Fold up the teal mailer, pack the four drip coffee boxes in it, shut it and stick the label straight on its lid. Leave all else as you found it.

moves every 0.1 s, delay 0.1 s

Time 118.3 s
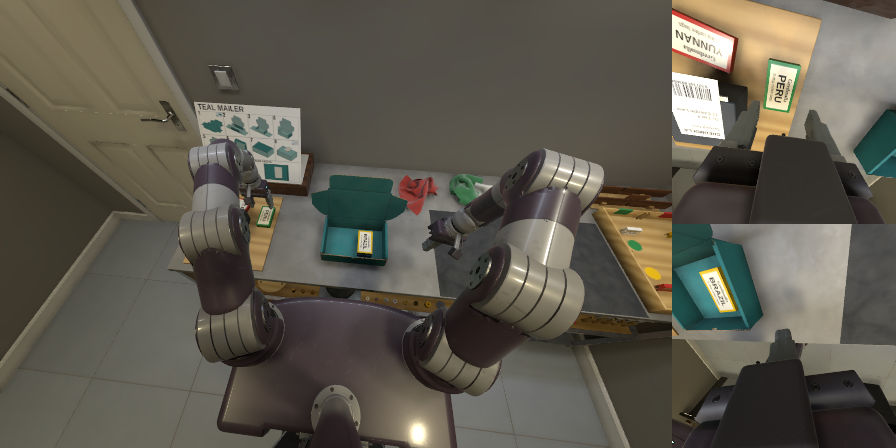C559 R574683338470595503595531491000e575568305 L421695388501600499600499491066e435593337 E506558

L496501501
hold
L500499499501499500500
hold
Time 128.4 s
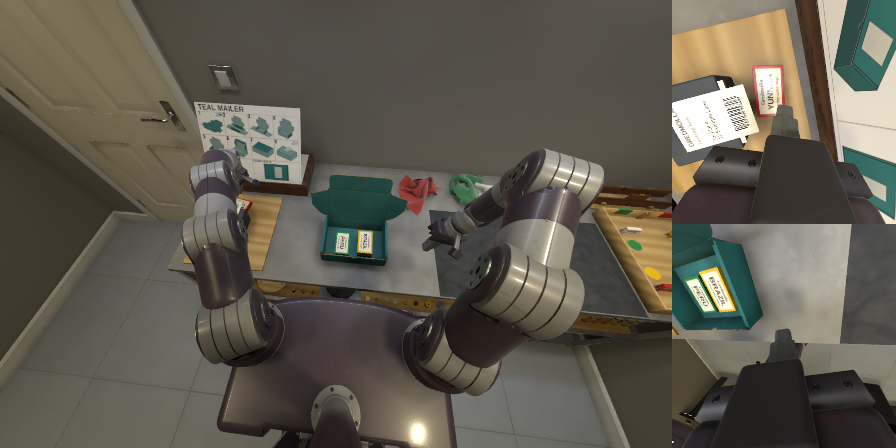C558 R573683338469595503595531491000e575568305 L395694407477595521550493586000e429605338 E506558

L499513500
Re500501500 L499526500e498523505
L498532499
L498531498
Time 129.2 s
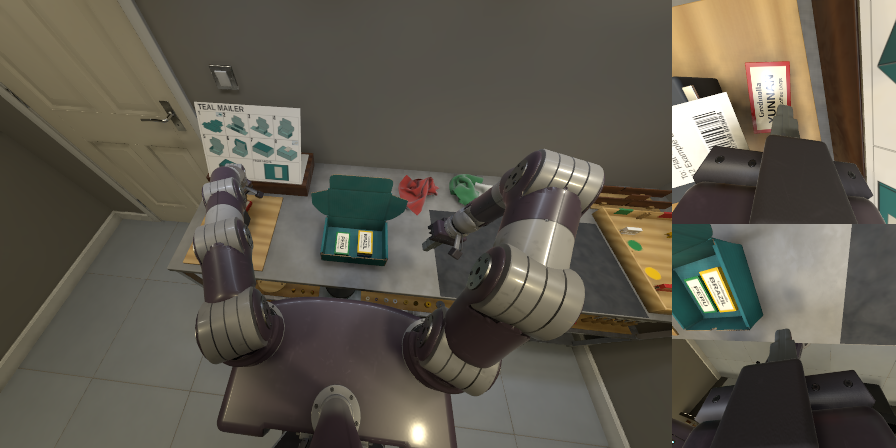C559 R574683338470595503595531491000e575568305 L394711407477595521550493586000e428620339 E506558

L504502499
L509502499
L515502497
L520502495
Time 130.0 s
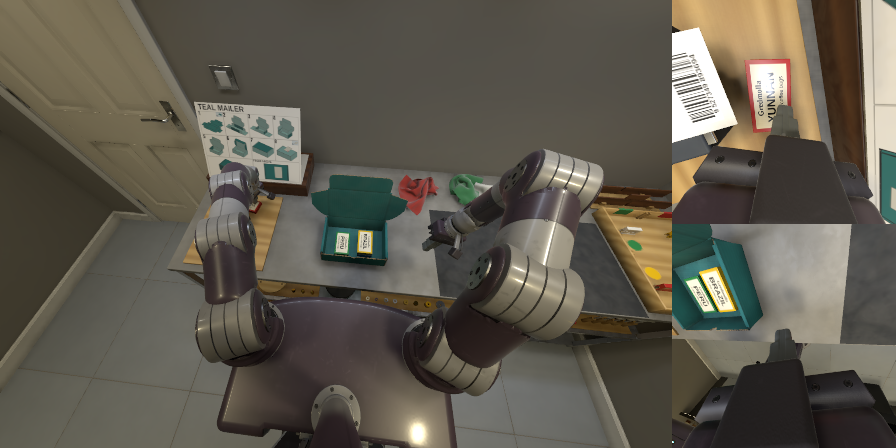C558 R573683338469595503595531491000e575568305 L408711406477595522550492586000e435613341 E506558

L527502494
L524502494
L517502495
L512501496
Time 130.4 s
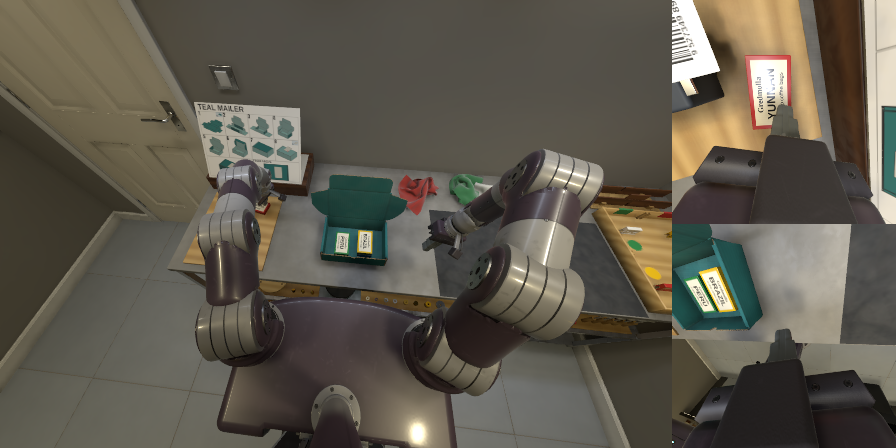C558 R573683338469595503595531491000e575568305 L418711404477595522550492586000e441610341 E506558

L505497498
L501490498499500500521
L496473497497496498500
L492461495495491496535
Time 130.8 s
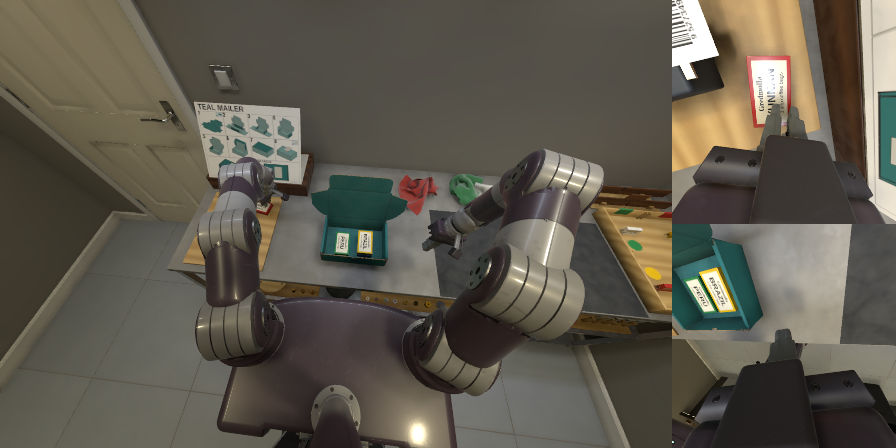C559 R573683337469595503595531491000e575568305 L419706403477596519548494588021e441605340 E506558

L491468494495489495500
L491481494495489495527
L491489494494490496500
L492490496495491496500
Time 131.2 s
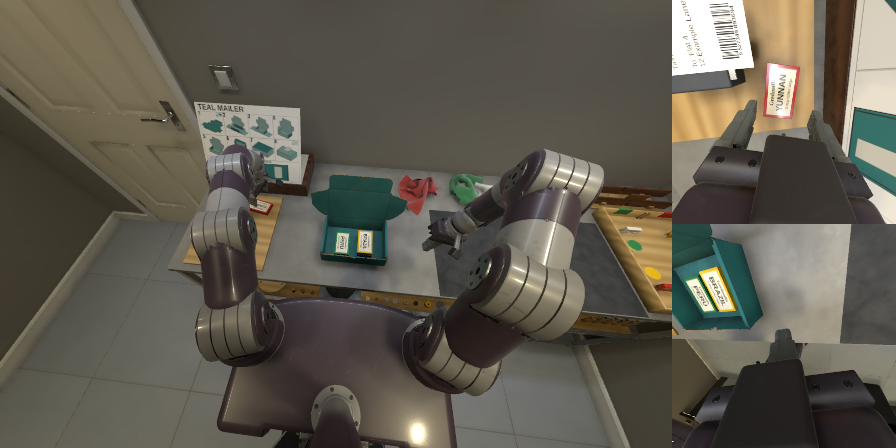C558 R573683338469595503595531491000e575568305 L415696401482598508533498594074e438601340 E506558

hold
L499497498
L500498498
hold
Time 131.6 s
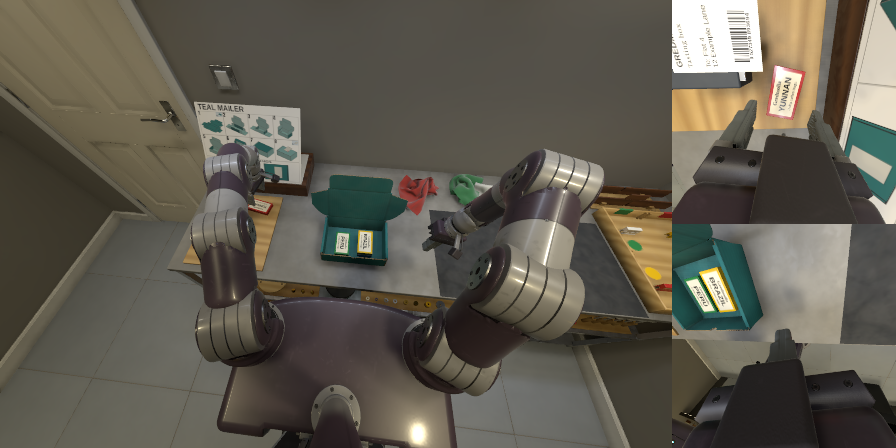C558 R573683338469595503595531491000e575568305 L414695401484599505529499596074e437601340 E506558

L500502499
L498517500499500500500
L496534501
L495543500500501500500
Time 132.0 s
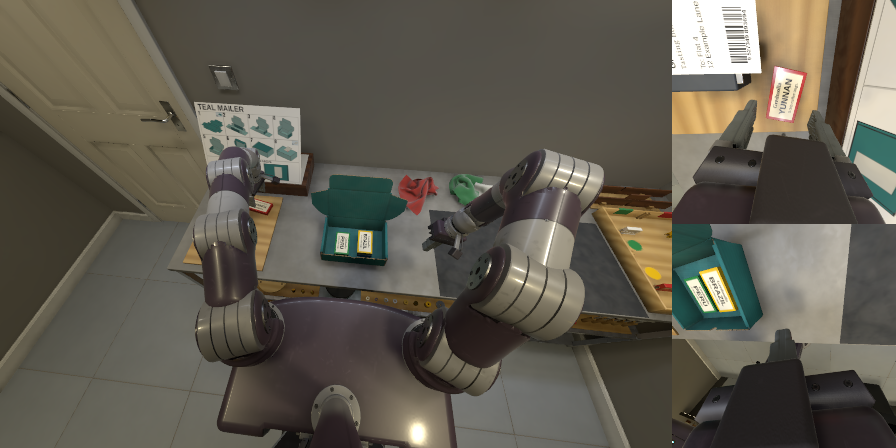C558 R573683338469595503595531491000e575568305 L413703401484599504529501596074e436609341 E506558

L495541500501502500500
L497528499
L499515499501500501503
L500505500
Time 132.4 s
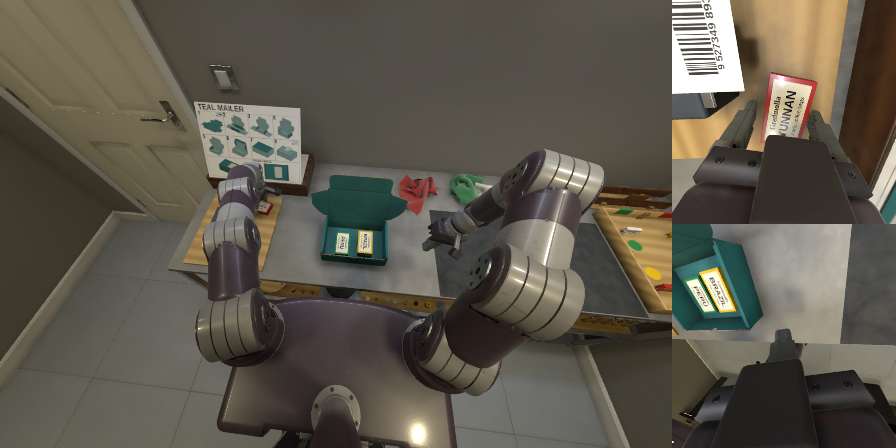C559 R574683338470595503595531491000e575568305 L412716401483599505530501595077e436622341 E506558

L501501499500500500472
hold
L500499499
hold
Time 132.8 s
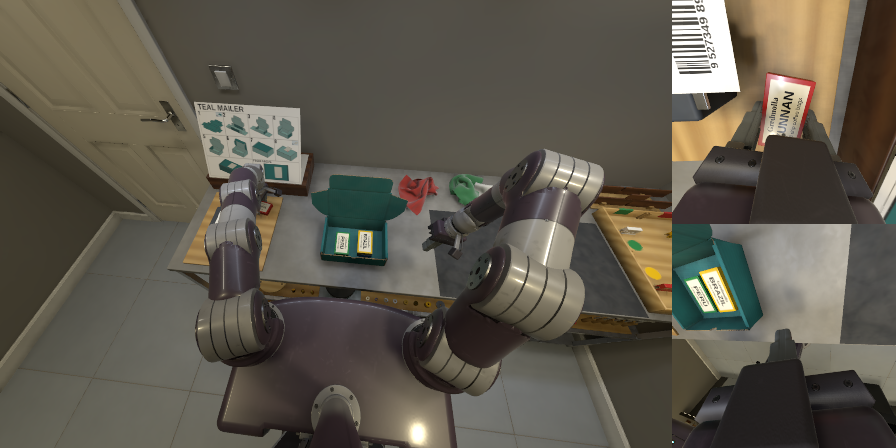C559 R573683338469595503595531491000e575568305 L412716401484599504530501595056e436623341 E506558

L500495499
L502477497
L504457494501501500490
L510450486500503500500
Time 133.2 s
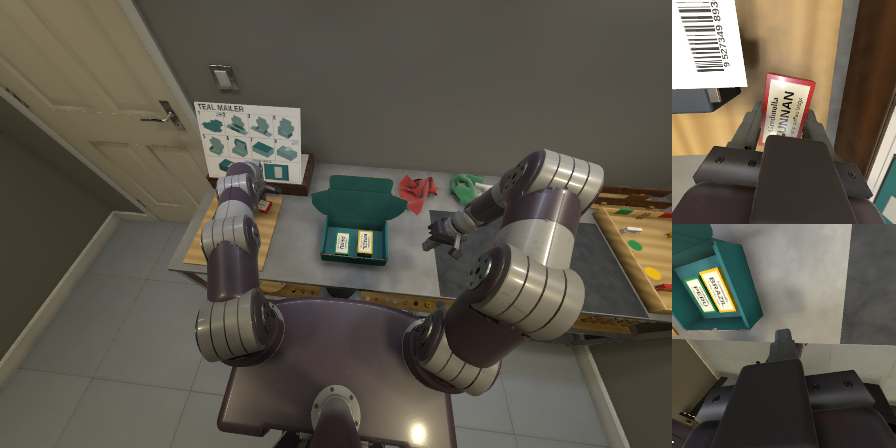C559 R574683337470595503595531491000e575568305 L413704400483598506531499595056e436611341 E506558

L517453479499506500500
L524465470499512500500
L529477463499518500500
L532489460498520499500
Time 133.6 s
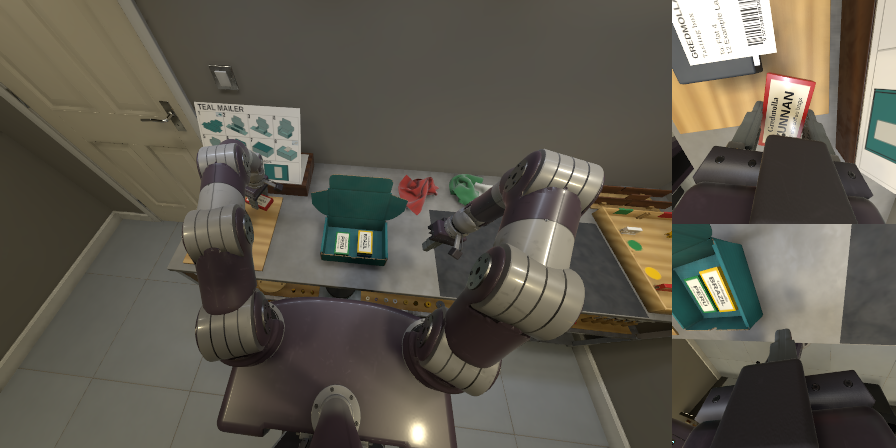C558 R573683338469595503595531491000e575568305 L423692389484598509547499588056e441586335 E506558

L534497459498520499500
L537500460499520500500
L540501463499520500500
L545502467499520499500
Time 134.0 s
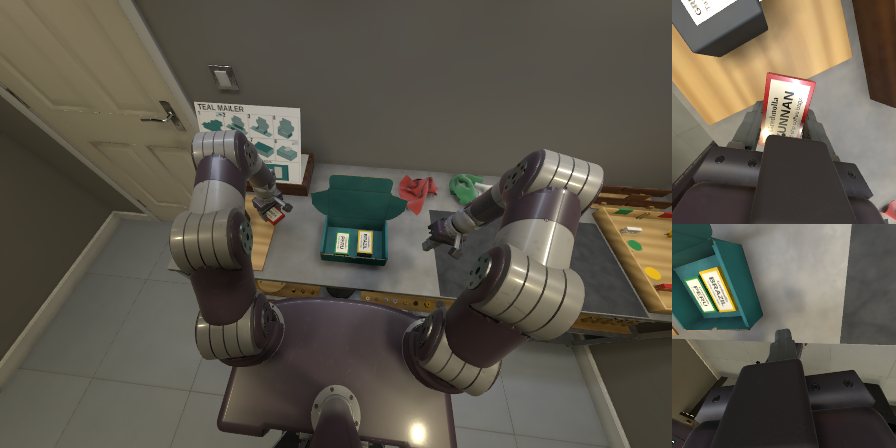C558 R573683338469595503595531491000e575568305 L441692371488598513574500567056e450576328 E506558

L548502473499520499500
L551502479499520499500
L552501484499520499500
L552500490500520499500
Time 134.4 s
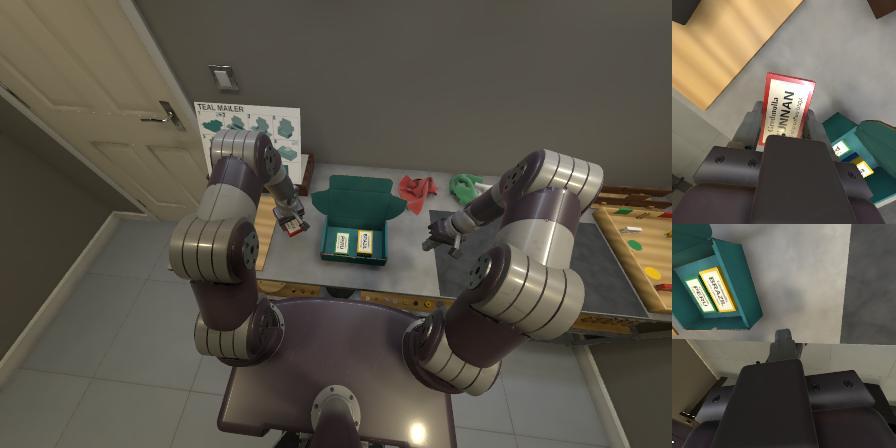C558 R573683338469595503595531491000e575568305 L463692364492598515591501542056e462573324 E506558

L553499494500520499500
L554499496500520499500
L554499497500521499500
L554501497500521499500
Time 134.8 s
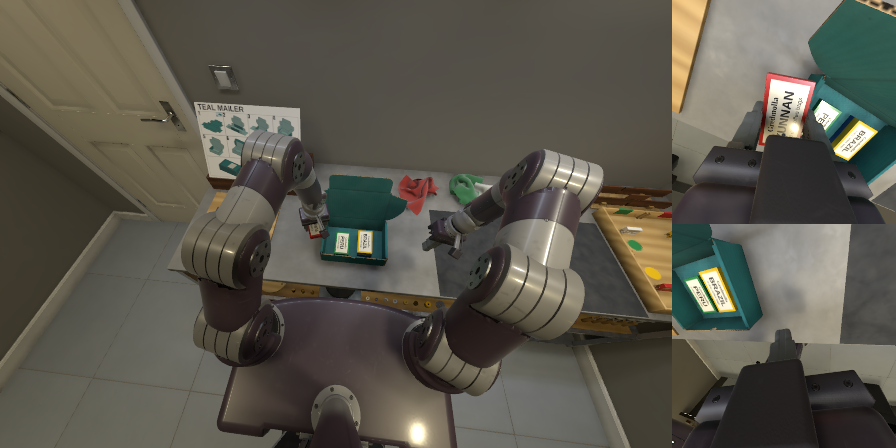C558 R573683338470595503595531491000e575568305 L487692363497598517599501513056e475574322 E506558

L552503497500519499500
L543502497500515499500
L532501497500511499500
L517501498500506499500
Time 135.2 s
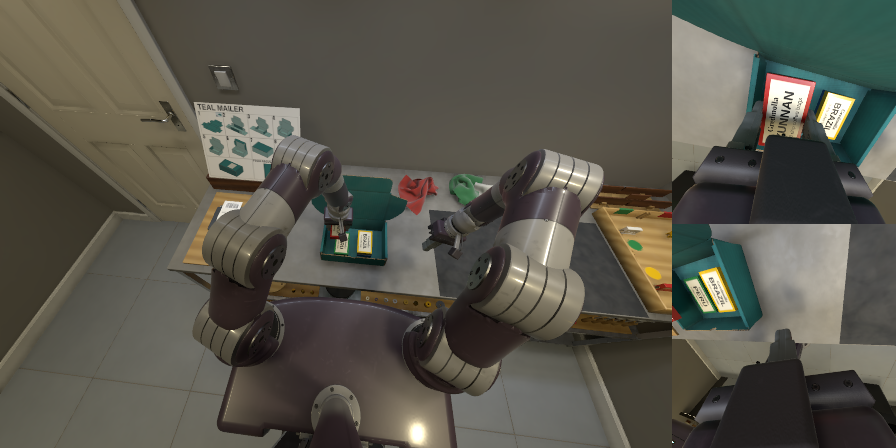C558 R573683338469595503595531491000e574568305 L502693362500599517600501494056e485576321 E506558

hold
hold
hold
hold
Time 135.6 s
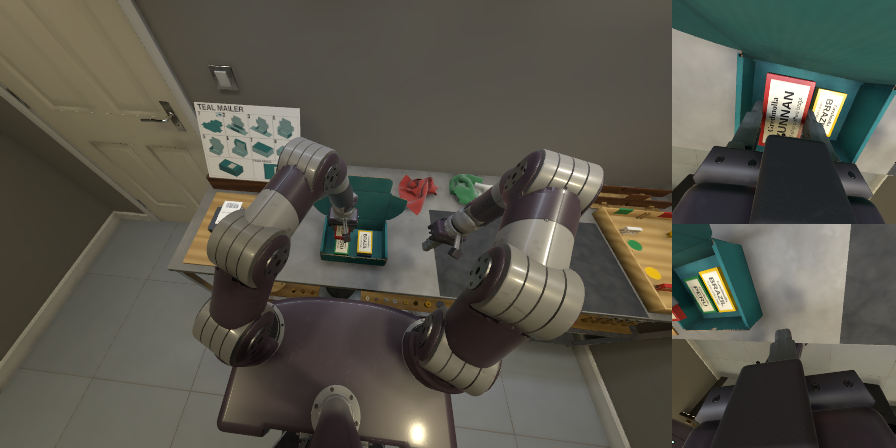C558 R573683338469595503595531491000e575568305 L504694362501599517600500492056e486577321 E506558

hold
hold
R498499499 L498499499
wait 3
L500516499500501500500
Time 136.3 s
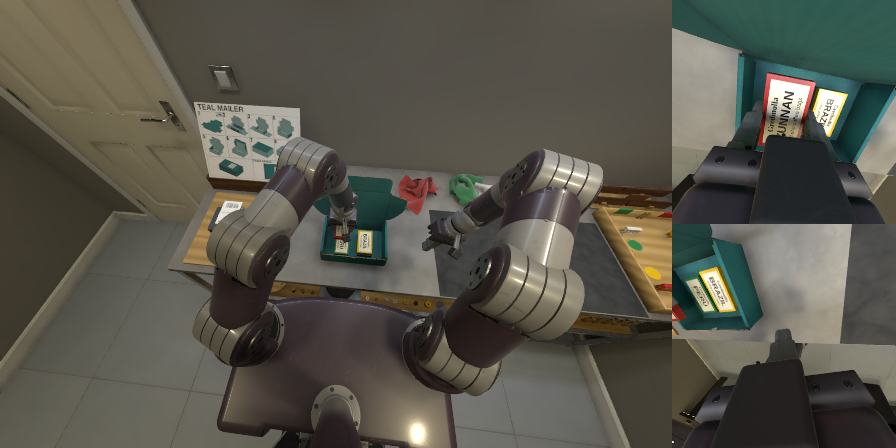C558 R573683338469595503595531491000e575568305 L504694362501599517600500492056e486577321 E506558

L500532500
L500539501
L500537501
L500526500
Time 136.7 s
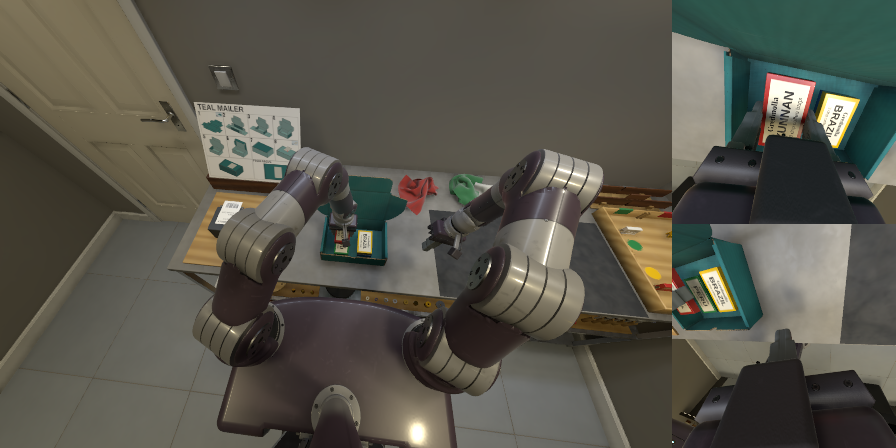C559 R573683338469595503595531491000e575568305 L504709363501599516600500492056e488590326 E506558

L499513499
L499505499
R499496499500501501514 L499501500500501500516
R498483503501506504508
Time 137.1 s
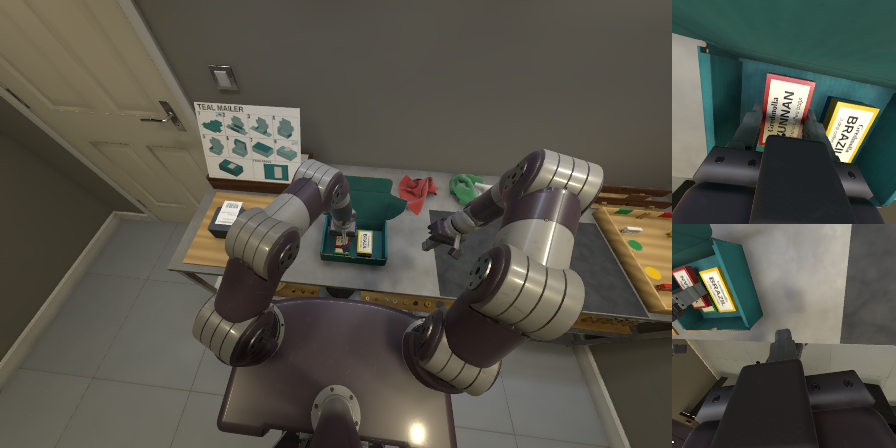C558 R573683338469595503594531490014e575568305 L504713363501599517600500491072e489594327 E506558

R497469506501512507500 L499496499
R495462508501515509505 L498479497
R493460511501516510511 L496460496
R491461512501515510500 L491453495
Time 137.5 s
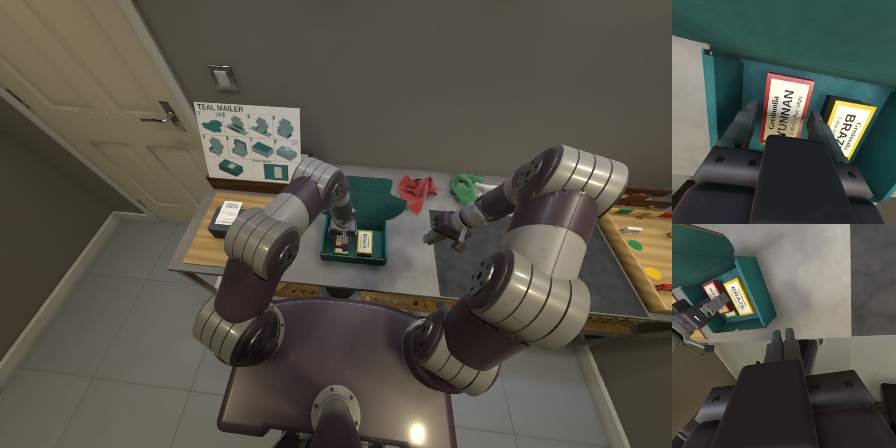C559 R572670341461591511588541474006e574560298 L504707362501599517600500491072e487585324 E506558

R488463512501515511516 L485455495500500500503
R486464515502515511500 L478459494
R484466518502515510522 L470464493499498500488
R478470520501515510500 L463472493496488496500
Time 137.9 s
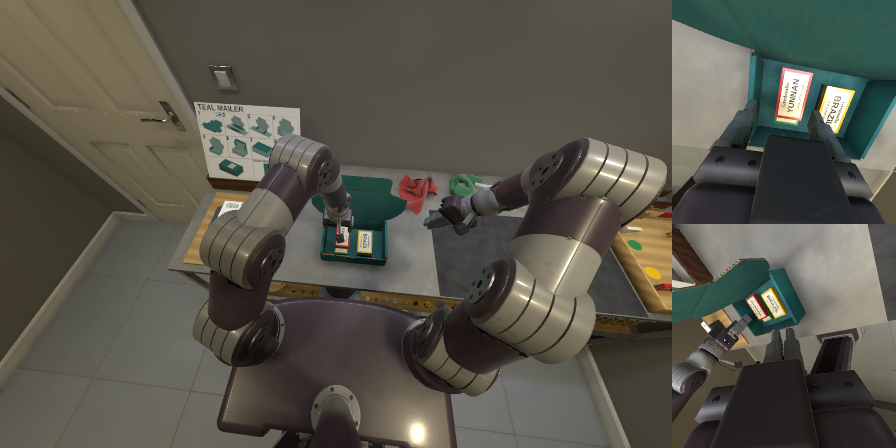C558 R566652349450583524570555455028e571554294 L495687360502598517600500492075e479569319 E506558

R472474521501515510506 L458480492492477492480
R468479522501516510500 L455484494489470490500
R467484522502516510505 L455484499489468488492
R467489522502515510500 L461479506489467488500
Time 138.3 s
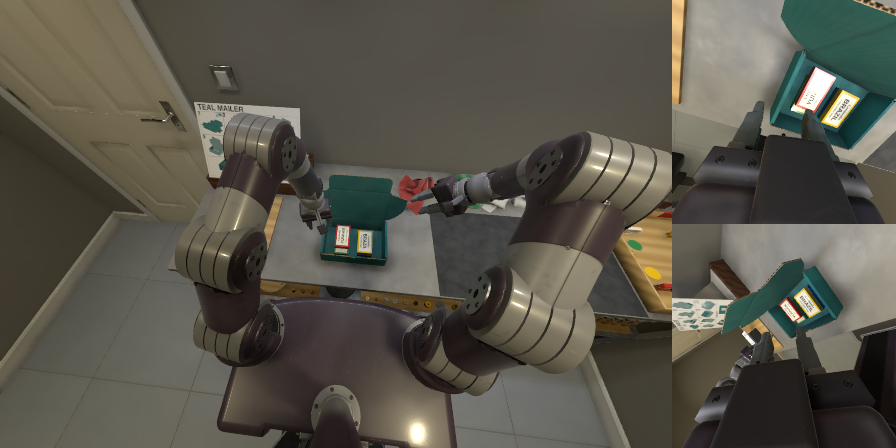C558 R553643359446575538549564441039e565551292 L476679358512599507593486533047e463562319 E506558

R467492522502515511506 L468474514489467488492
R467496521502515511500 L478471523489467488500
R466498521502516510505 L488470531489466488500
R466502519502516510500 L498475538489467488500
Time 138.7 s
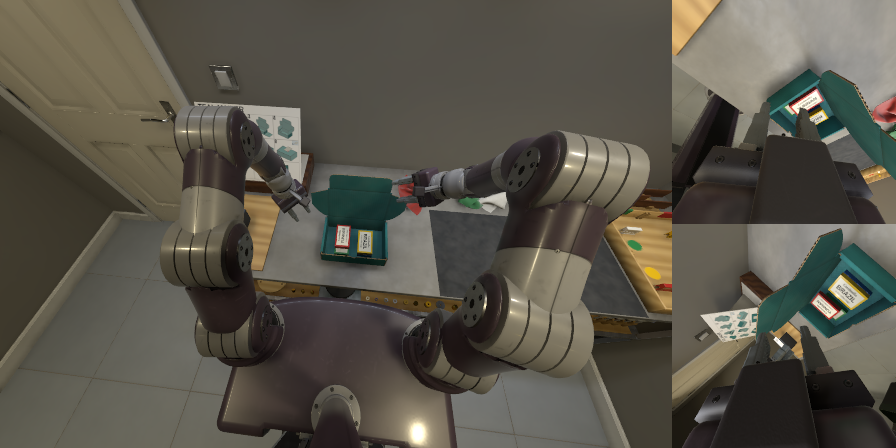C558 R538641369446566552524571434050e559552293 L466667368529596501562480576039e452560320 E506558

R468506516502516510506 L506482541489467488500
R474507513502516510500 L511492535489467488500
R483506509502514509500 L513500525490469489503
R492503504501509505500 L509501514495481493500
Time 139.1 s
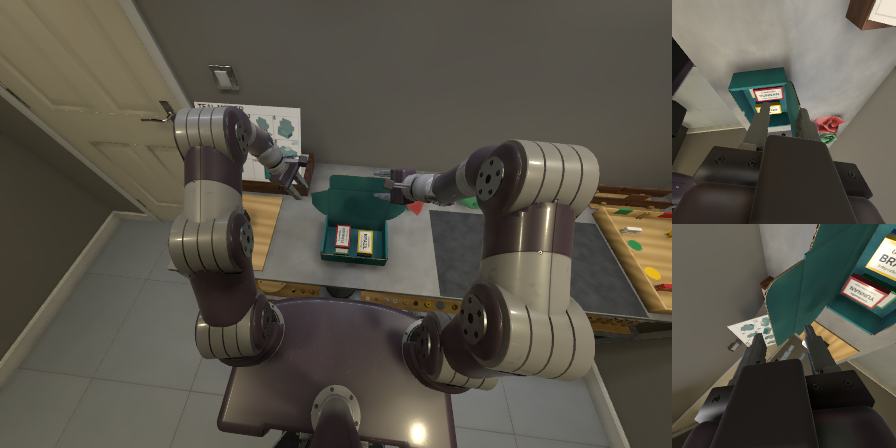C559 R527644375450557565497574433056e553556294 L470663382544590503516489598041e449567327 E506558

L504499504499493497496
hold
hold
hold
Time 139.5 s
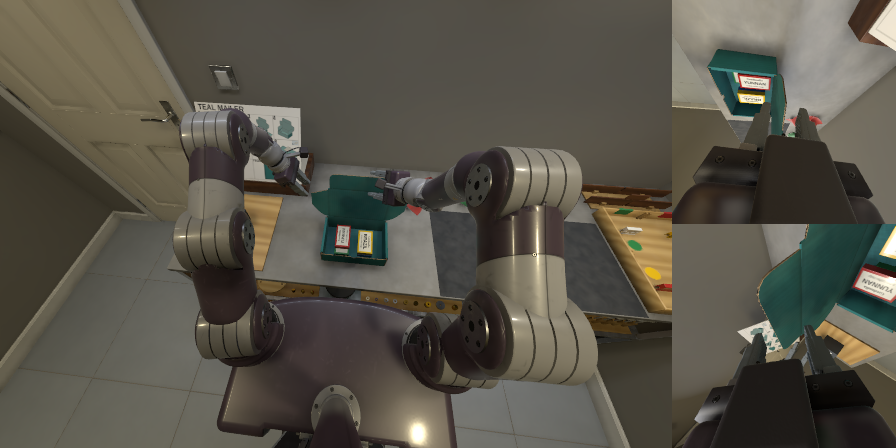C558 R527645375452557567494574433056e552557294 L471663384546589505509490599037e449567328 E506558

hold
hold
hold
L501499498
hold
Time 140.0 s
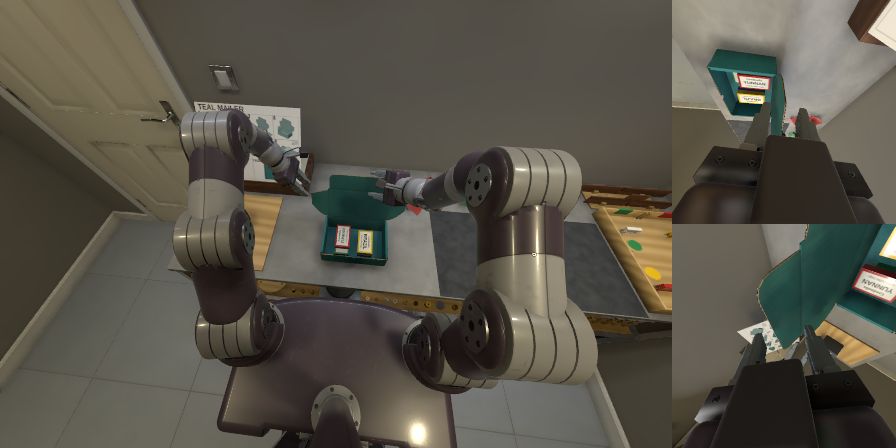C558 R527645375451557566494574433056e552557294 L471663384546589505509489599037e449567327 E506558

hold
hold
R498504502 L511515499
R495508506501500501500 L521530500500499499500
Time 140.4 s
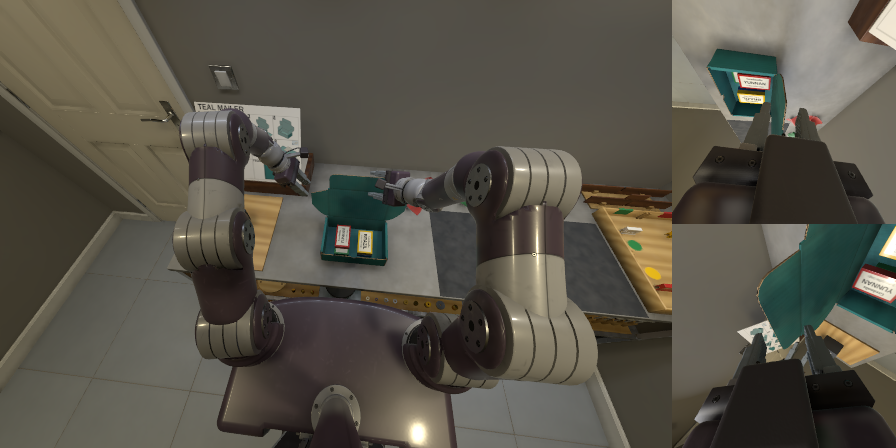C558 R526646376451557567494574433056e552558296 L474667384546589505509490599037e450569329 E506558

R494510509 L521531501
R494509509 L514523500500500500490
R494508507 L507512494
R494507504 L502502490501500500479
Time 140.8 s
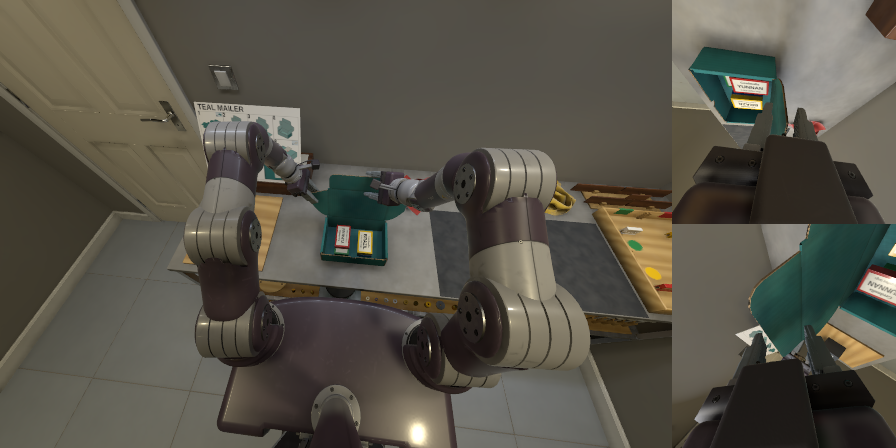C559 R523650380451556567494574433056e550562299 L479676383546588505509490599027e453575332 E506558

R496503493 L499499488
R498501482e499495495 L499500488500500500488e499499497
R499501477 L500500492
R498503477500500500494
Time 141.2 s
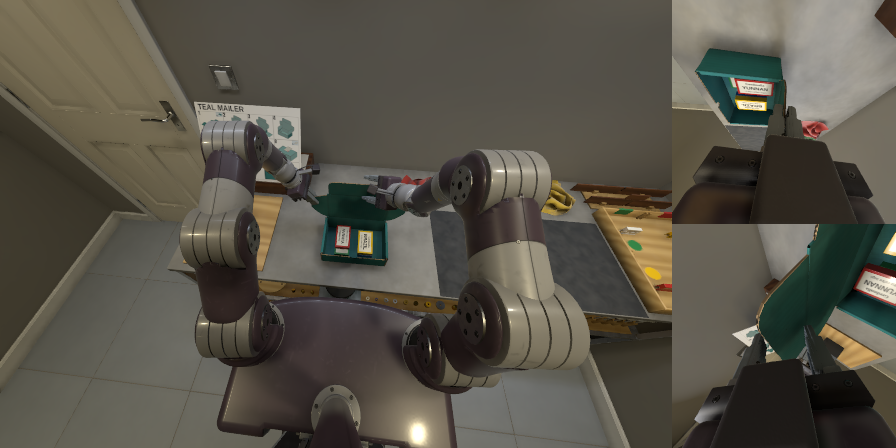C558 R522652373451556567494574434056e550561298 L479676380546588505509489599006e453573330 E506558

R498504482
R498504487
R497507485
R497509481
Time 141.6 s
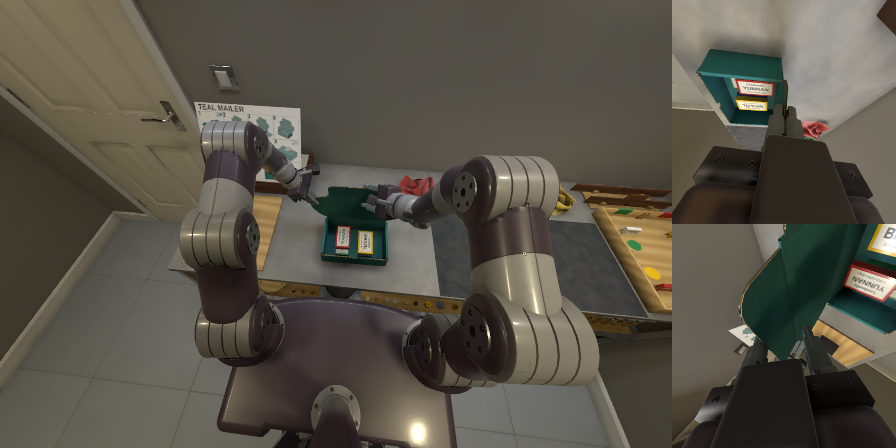C558 R521653368451555568494575434051e549561295 L479676380546588505509490599006e453573331 E506558

R498514478
R498518478
R499520481 L501499500
R500520488
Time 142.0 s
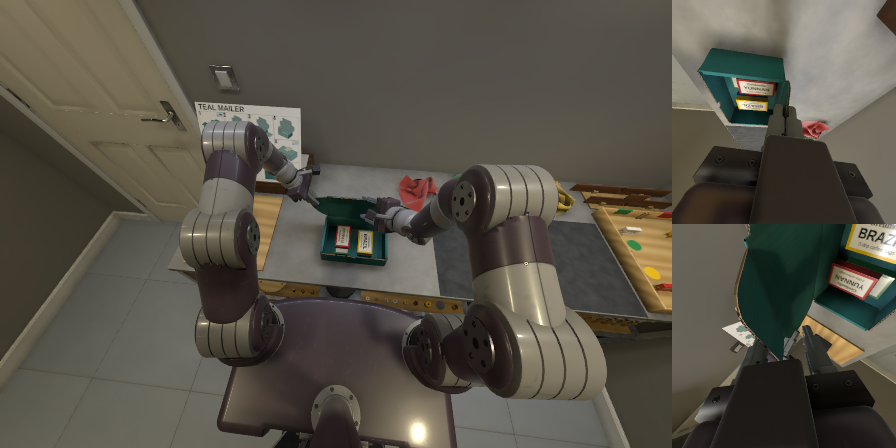C558 R521659359451555568494576435051e549563294 L479676380547588505509490599006e453574331 E506558

R501520492
R500520495
R500519497
R500518498e500515505 Le500501500
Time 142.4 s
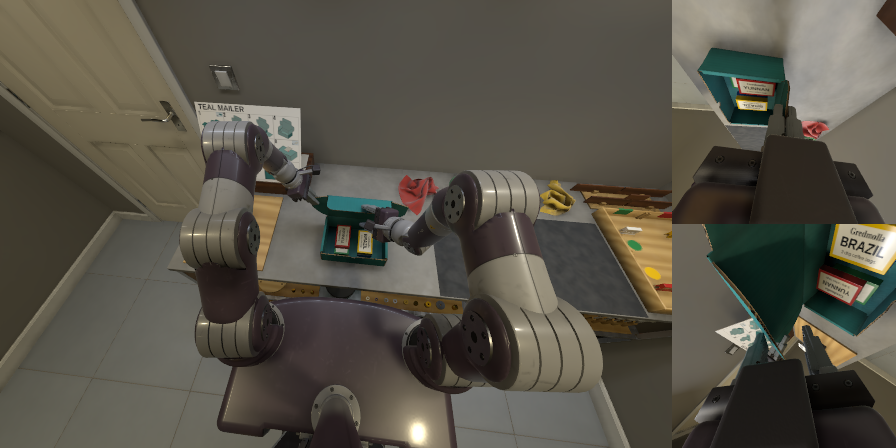C558 R521666358451555568494575434051e549568297 L479676380546588505509490599006e453573331 E506558

R500516500e500515502 Le500501501
R501513501e500513503
R501511503e500510504 Le500499502
R501509501e500507503
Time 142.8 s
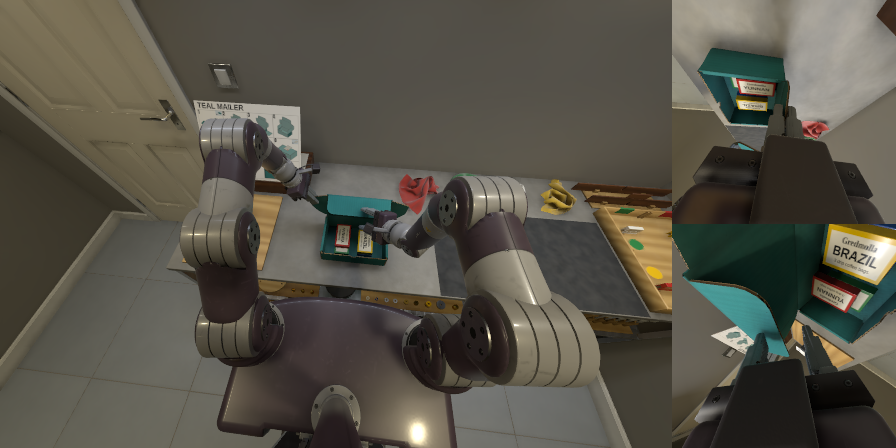C558 R521670359451555567494575434051e549573298 L479675380546588505509490599006e453572331 E506558

R500501487e499499493
R500493472
R508487464
R520487465498500500503e513482485 Le500501499
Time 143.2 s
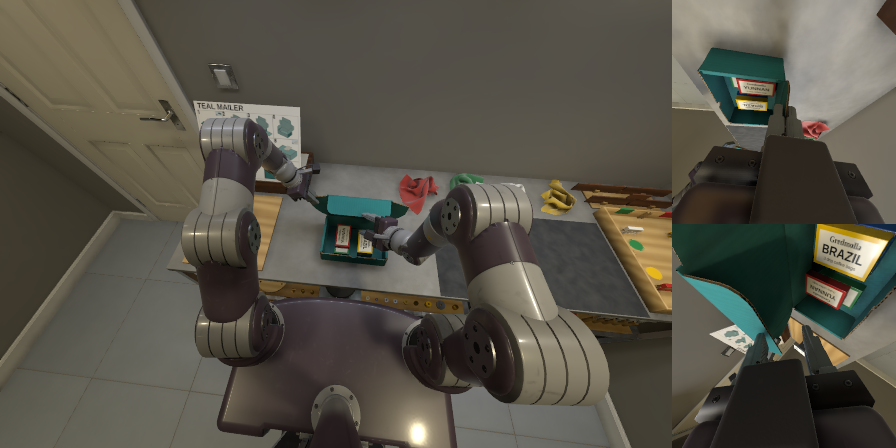C558 R522668349451556567494575434050e550569291 L479675380547588505509490599006e453572330 E506558

R533493483492500500500
R544501501484501500492
R549503510481501500500
R551501513481501499495
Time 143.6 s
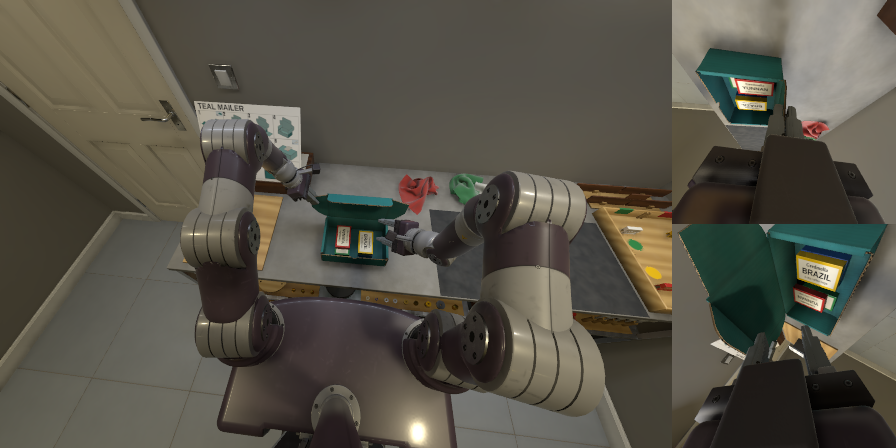C558 R539667347452567556493561421045e561563293 L479675380547588505509490599006e453573331 E506558

R550497516480502499500
R548492519480502499500
R543486525481501499500
R536483529481501498496
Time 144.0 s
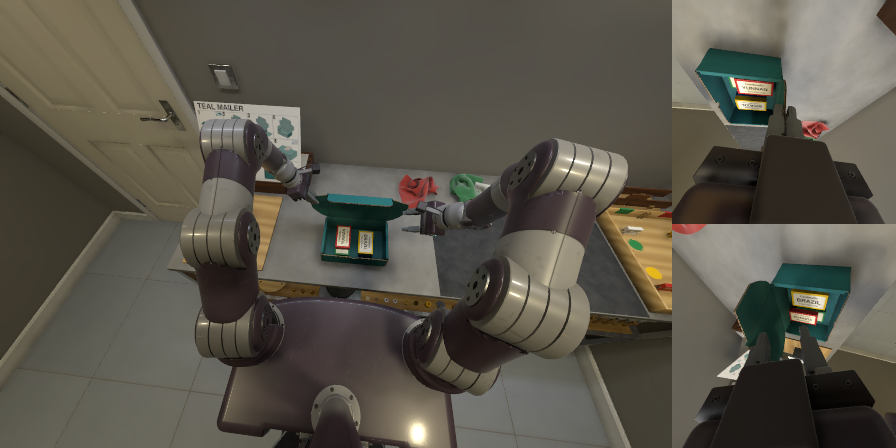C558 R559664356452581535492536407043e571559301 L479675380547588505509490599006e453573330 E506558

R523491533481502498500
R510501535482502498500
R497511528488501498500
R488517518495501499500
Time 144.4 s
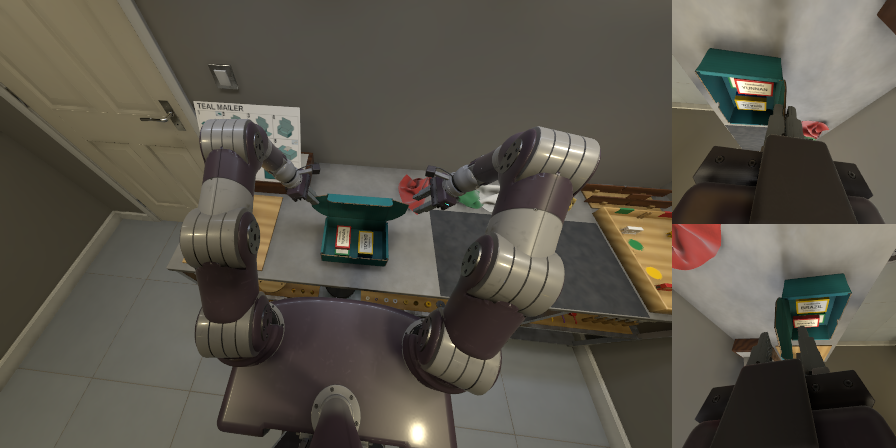C559 R564664369455588514491511401039e571566313 L479675379546588505509490599006e453572330 E506558

R485521509
R486522505501501499503
R489520503
R493516502501500500469
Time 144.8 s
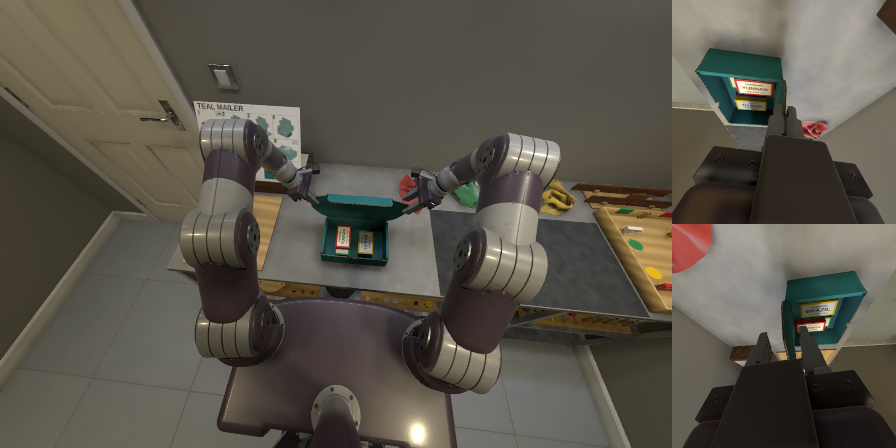C559 R558673373456589513491510401042e569572319 L479675380546588505509490599006e453572330 E506558

R497508500
R498502497500500500463
R499499496
R499500496
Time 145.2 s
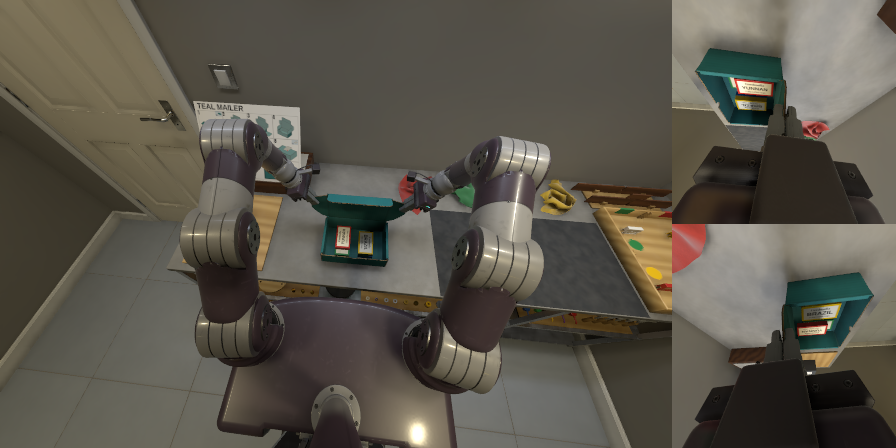C559 R557675372455589513491510401006e569573319 L479675379547588505509490599006e453572330 E506558

hold
hold
hold
R499500497500508501500 L499499497499492499500
R498500494499516502500 L499499495498484498500
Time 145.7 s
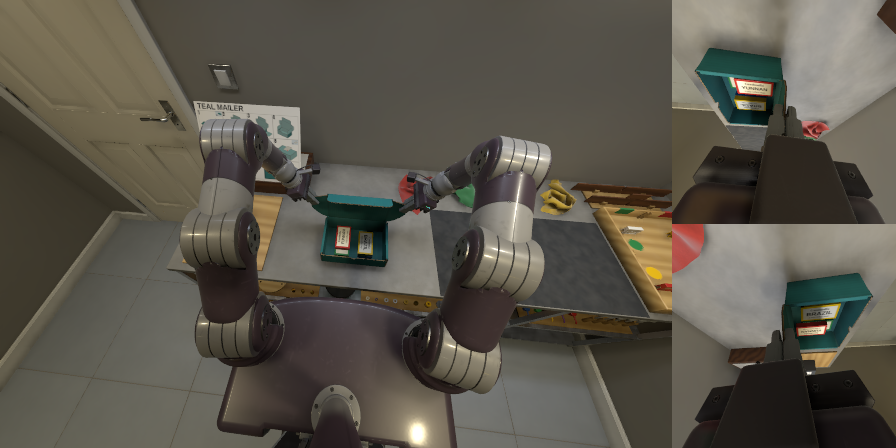C559 R557676372456588515486510402006e569572318 L479675379547588507504490599006e453572329 E506558

R497500492498522503500 L500499493498478497500
R496499491498525504500 L501499492498474497500
R495499492498527504500 L502499491497472497500
R493499493497529504500 L504499492497472496500e507492491
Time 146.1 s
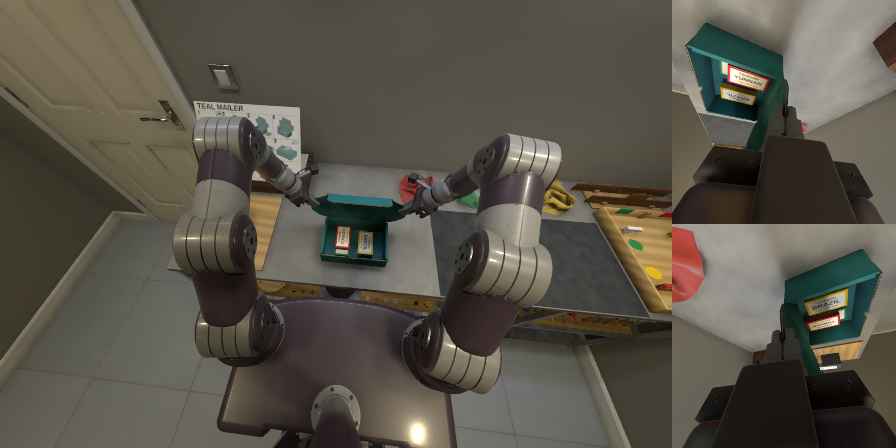C559 R556676369458587527456506411006e568568314 L479675377546587519472494596006e454568325 E506558

R492499494497529503500 L506499493497472497500e509492493
R492498496497527503500 L508499493496473498500
R491498497498526502500 L508498495497475498500
R491498498498524501507 L509498496498477499507
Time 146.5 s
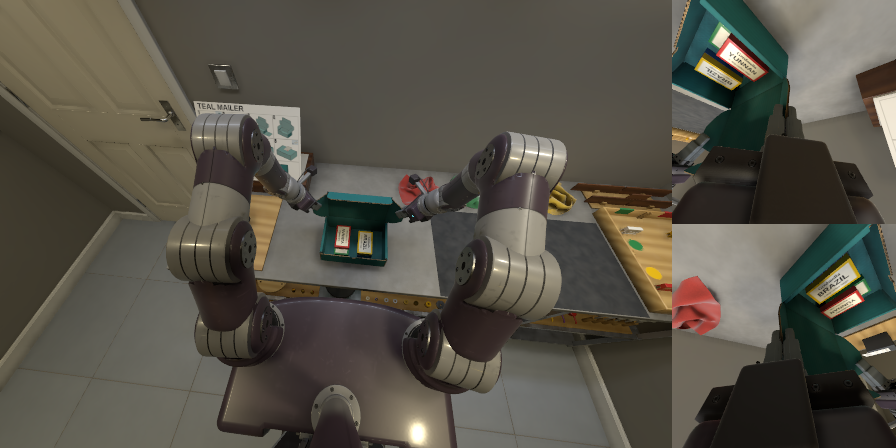C558 R554676367469587539422500437006e562565311 L481675374538587533434500575006e458564320 E506558

R490498497498517501500 L510498495498483500500
R489498497498510500516 L512497494498490500516
R487498496498505500500 L513498493499495500500
R486498494500503500510 L513498492499498500510
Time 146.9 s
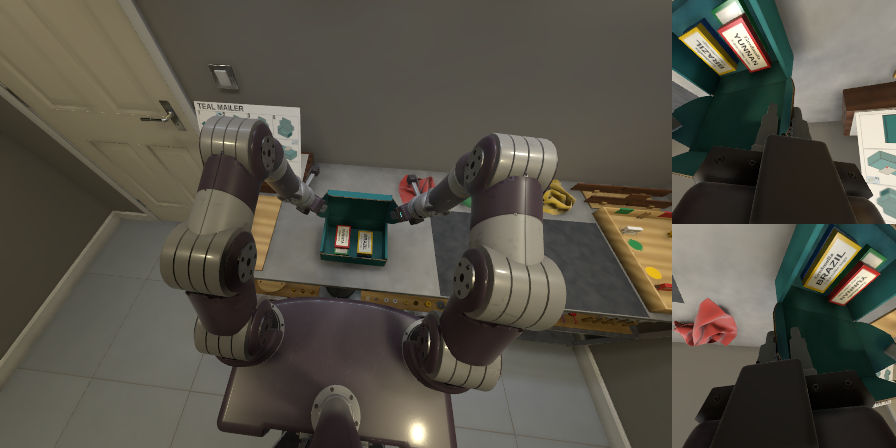C558 R549675366478588542410498457023e557563309 L485675373530588538419502558023e463563317 E506558

R486497494 L514498491500499500500
R486497495500500500505 L514499491501500500505
R486498497 L513499493
R490499499500499500510 L509499497500501500510
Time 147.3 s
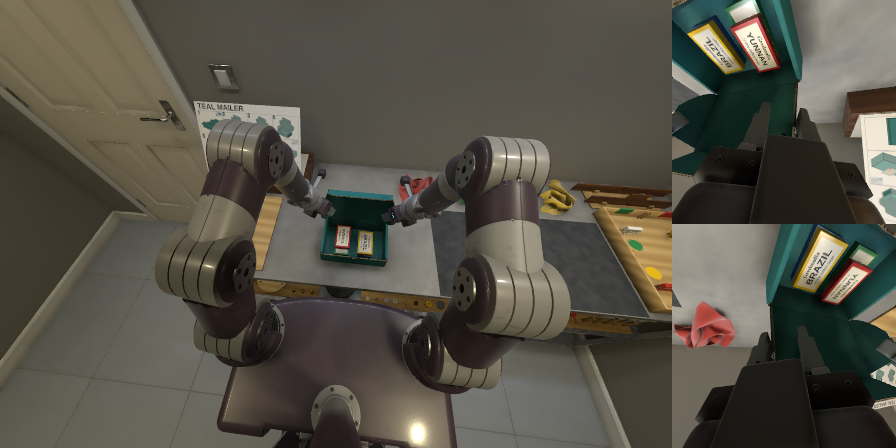C558 R544675364479588542409498459039e553563306 L491675369529588539418502557039e467563314 E506558

R507499505 L494499506
R523499511 L480498515
R525499511 L478499516
R519497506 L482497510
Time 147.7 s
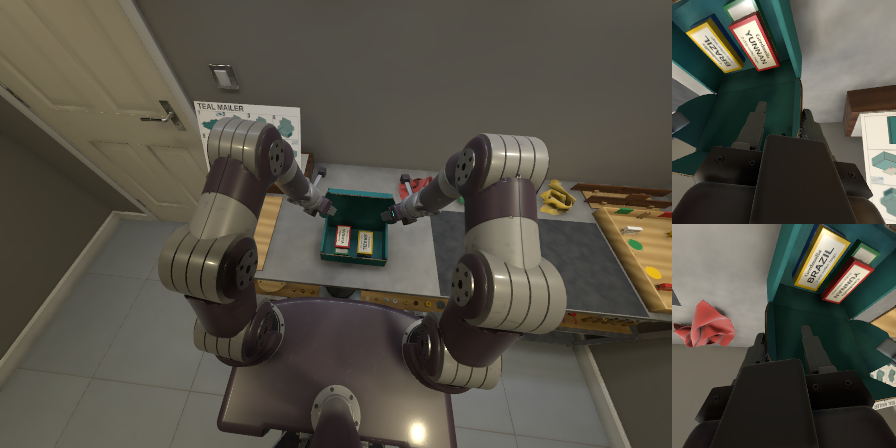C558 R550675367478588542409498458049e557563309 L486674374529588538418502557049e463563318 E506558

R514482495 L486482497
R512470486501498500500 L487470487501502500500
R517481490504486500500 L482480492504514499500
R523500500507473499503 L477499504507528499503
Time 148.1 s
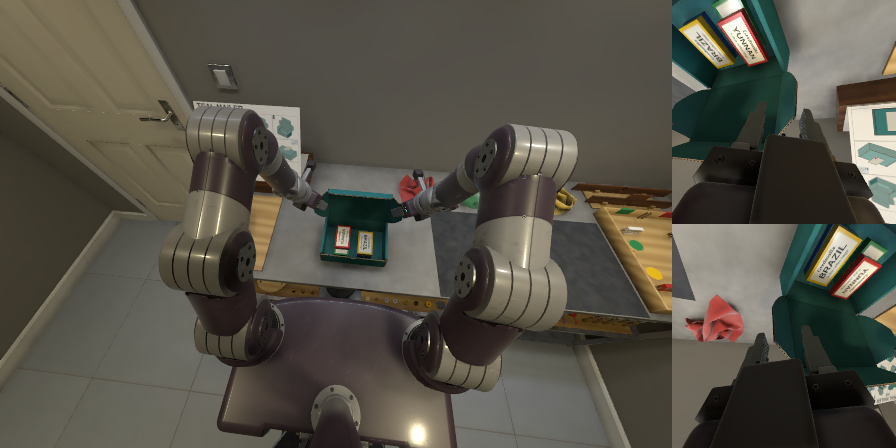C558 R555667365476587543411498454049e562557306 L480666372531587538421501561049e458557315 E506558

R526511508508466499500 L475510513507534500500
R525513510508465499492 L476513516508535500492
R521513512508466499500 L482514517509534499500
R514513513509466499497 L489515516509534499497
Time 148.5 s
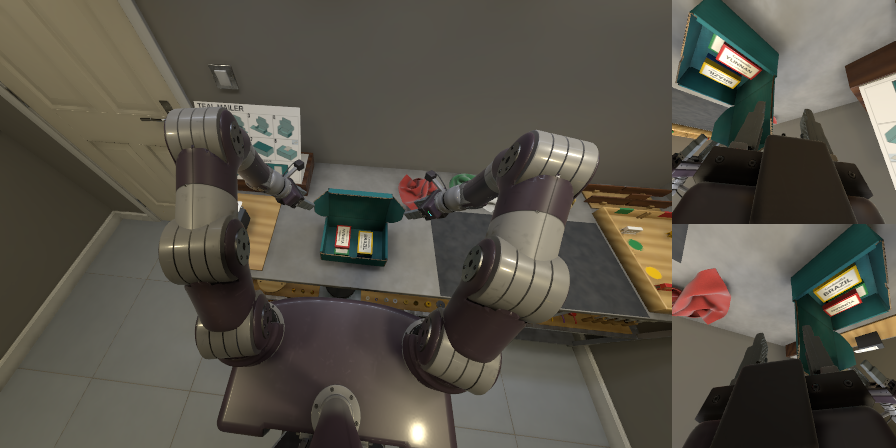C559 R566671368457583536445507417044e576568312 L470671377549583528461493592044e445566324 E506558

R503511511509467499500 L498513513508533500500
R495509509508469499500 L506509509508531500500
R495505505505481499500 L506504504505519499500
L502501501
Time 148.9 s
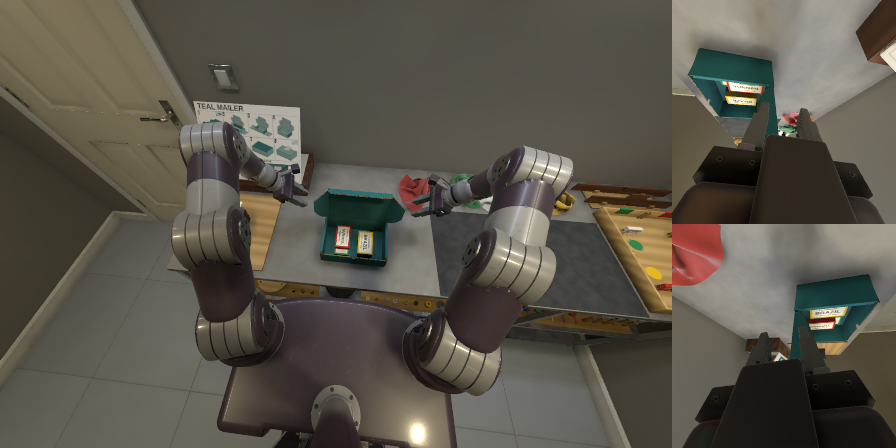C559 R567676373444580521489518402041e579579318 L470676383558580511507482598041e443577332 E506558

R499498498501500500500 L500499498501500500500
hold
L500499499
R500499500
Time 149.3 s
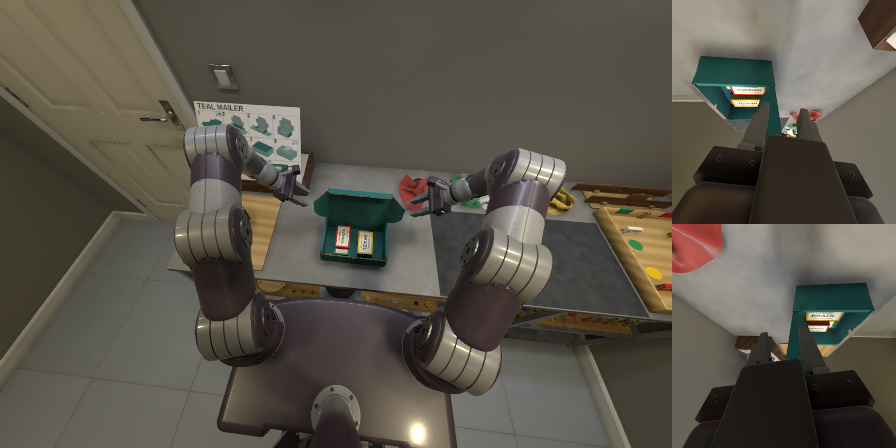C558 R567676374444580521491519402041e579579319 L470676383559580511509481598041e443577332 E506558

hold
R499498500 L500499500
R499498500 L500499500
hold
